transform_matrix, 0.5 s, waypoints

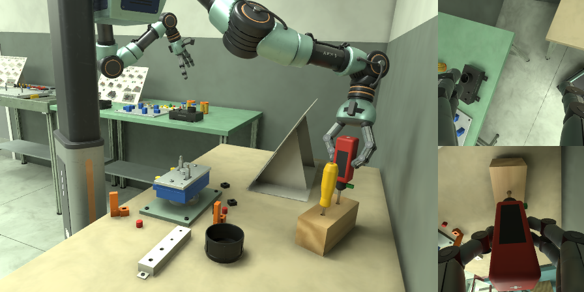R 333 -661 187, -36 -11 -93, 19 -98 4, 36, tips 0 -26 144, 12 27 146, -12 27 146. L 464 262 339, 47 0 -88, -63 -70 -33, 126, tips 0 76 145, 12 -74 147, -12 -74 147. Base. Camera -363 -1042 418, 60 75 -28, 79 -61 5
right matrix: 0.913 0.191 -0.360 0.333 0.163 -0.981 -0.108 -0.661 -0.373 0.040 -0.927 0.187; gripper: 0.036; thumb: 0.000 -0.026 0.144; index: 0.012 0.027 0.146; middle: -0.012 0.027 0.146
left matrix: 0.621 -0.627 0.471 0.464 -0.710 -0.704 -0.001 0.262 0.332 -0.334 -0.882 0.339; gripper: 0.126; thumb: 0.000 0.076 0.145; index: 0.012 -0.074 0.147; middle: -0.012 -0.074 0.147
base: 0.000 0.000 0.000

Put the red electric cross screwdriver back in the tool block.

right matrix: 0.914 0.192 -0.358 0.333 0.163 -0.980 -0.110 -0.661 -0.372 0.042 -0.927 0.171; gripper: 0.021; thumb: 0.000 0.003 0.131; index: 0.012 0.004 0.138; middle: -0.012 0.004 0.139
left matrix: 0.621 -0.626 0.472 0.464 -0.710 -0.704 -0.001 0.262 0.333 -0.334 -0.882 0.339; thumb: 0.000 0.075 0.145
